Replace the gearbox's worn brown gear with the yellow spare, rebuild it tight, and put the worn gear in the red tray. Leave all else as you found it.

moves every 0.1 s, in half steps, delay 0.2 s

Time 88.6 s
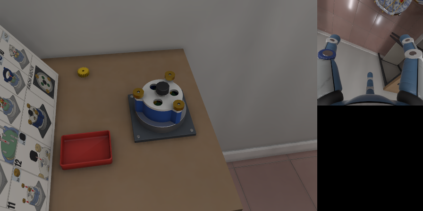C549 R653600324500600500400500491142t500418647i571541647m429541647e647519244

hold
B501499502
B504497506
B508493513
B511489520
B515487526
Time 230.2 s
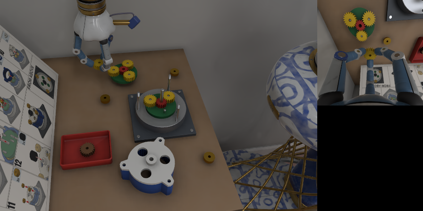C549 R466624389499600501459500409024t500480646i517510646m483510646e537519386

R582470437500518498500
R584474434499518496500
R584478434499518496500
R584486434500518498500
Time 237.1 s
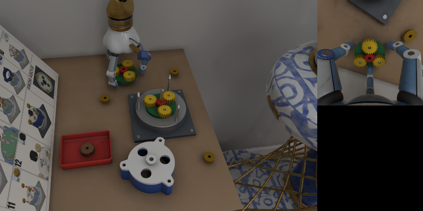C549 R481639397500600500401500485085t500449646i544525647m456525646e537518384

Rt500503500i498499500m503498500
Rt500505500i496497500m505497500
Rt500505500
Rt500505500i496497500m504498500
Rt500505500i496498500m504498500
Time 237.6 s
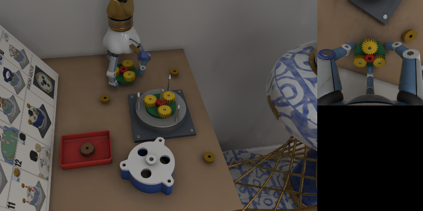C549 R481639397500600500401500485079t500453646i541524647m459523646e537518384

Rt500505500i495498500m504498500
Rt500502500i497498500m503498500
Rt500507499i490494498m510494498
Rt500512498i484490496m516490496
Rt500514497i482490495m518490495
Ri483490496m517490496
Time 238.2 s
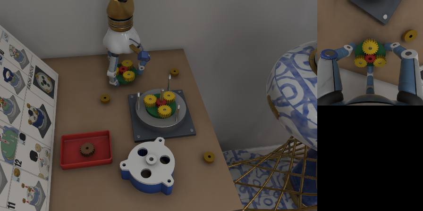C549 R481639397500600500401500485073t500456646i539522647m462522646e537518384

hold
R502498500
R502488500
R500476500
R502458498
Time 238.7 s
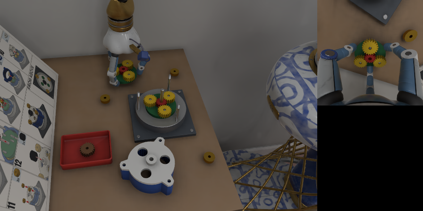C549 R481639397500600500401500485070t500457646i538521646m463521646e537518384

R505442493
R513428483
R525420469500498498500
R536426453
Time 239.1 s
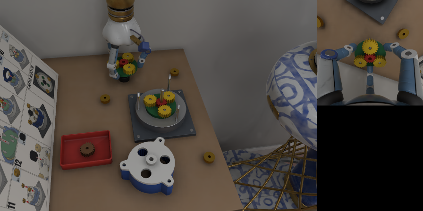C549 R481632397500600500401500485070t500457646i538521646m463521646e541512383

R546440439
R553460430500498500500
R558476425
R559492423
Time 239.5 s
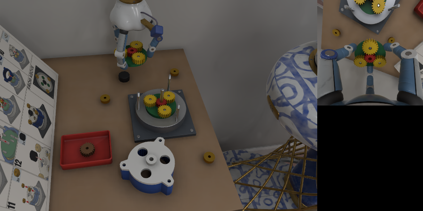C549 R489615387500600500401500484070t500457646i538521646m463521646e551499377

R558506425
R547520441
R533528458500498498500
R516526477
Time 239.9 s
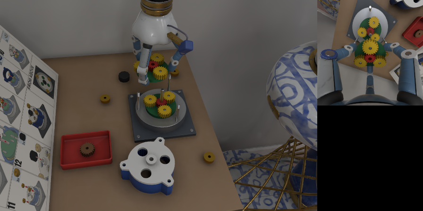C549 R500612372499600500401499484070t500457646i538521646m463521646e560492369

R505518493
R500510500
hold
hold
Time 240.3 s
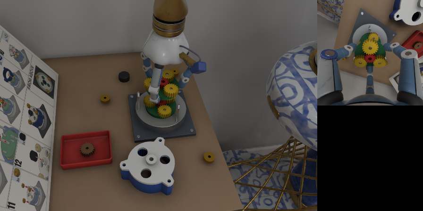C549 R506618364500600501401500483070t500457646i538521646m463521646e559493366

hold
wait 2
R500502502
R502504502i484489496m517492496
R502508502
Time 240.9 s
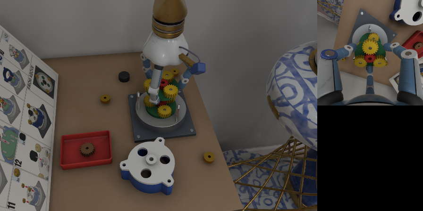C549 R506618364500600500402500483070t500457646i538521646m463521646e559493366

R500510500
R500510500
R500508500
R500508500
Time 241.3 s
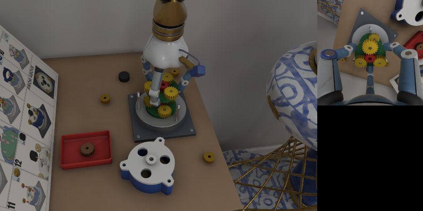C549 R506621364500600500401500483070t500457646i538521646m463522646e558494366

R500510500
R500510500i483491496m516490496
R500510500
R500510500
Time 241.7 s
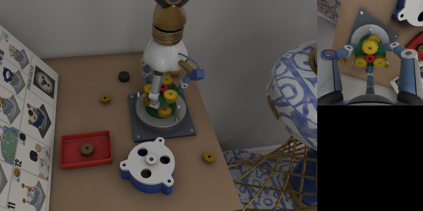C549 R506623364500600500401500483070t500457646i538521646m463522646e556495366

R500510500
R500508500
R500508500
R500510500
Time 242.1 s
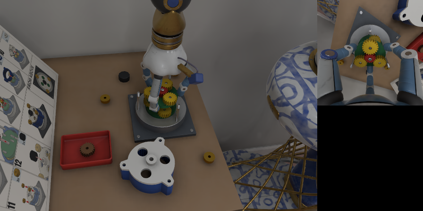C549 R506625364500600500401500483070t500457646i538521646m463521646e555496366

R500510500
R500510502
R500510502
R500510500
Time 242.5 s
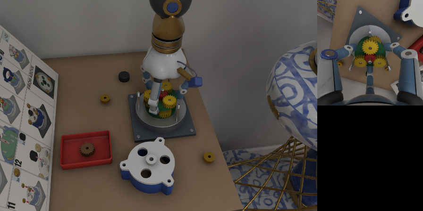C549 R506628364500600500401500483070t500457646i538521646m463521646e553497366

R500506500
R500502500
Rt500507499i492495499m509496499
R500500500t500499500i500500501m501500500
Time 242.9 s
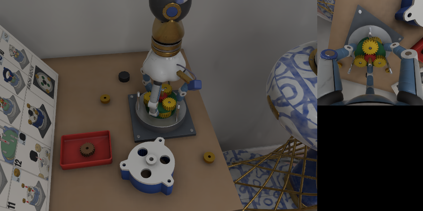C549 R506629364500600500401500483070t500457646i538521646m463521646e552498366

Ri501500500m499500500
Rt500499500i501501500m499500500
Rt500498500i501501500m498501500
Rt500497500i502501500m498501500
Rt500494500i504503500m495503500
Rt500496500
